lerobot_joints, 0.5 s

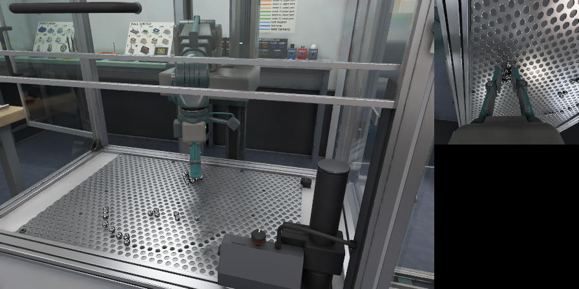R joints -18 85 54 54 0 -85 -90, 588 173 28, 0 0 -100, 95 31 0, 19. Torso joints 614. Camera 1221 408 382, -88 -25 -39, -27 96 0
{"j1.pos": -17.8, "j2.pos": 84.9, "j3.pos": 53.9, "j4.pos": 53.9, "j5.pos": 0.1, "j6.pos": -85.0, "j7.pos": -90.2, "grip.pos": 20, "t1.pos": 614.0}

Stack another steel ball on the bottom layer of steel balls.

{"j1.pos": -16.7, "j2.pos": 87.5, "j3.pos": 66.0, "j4.pos": 66.0, "j5.pos": 0.1, "j6.pos": -87.6, "j7.pos": -85.6, "grip.pos": 20, "t1.pos": 614.0}
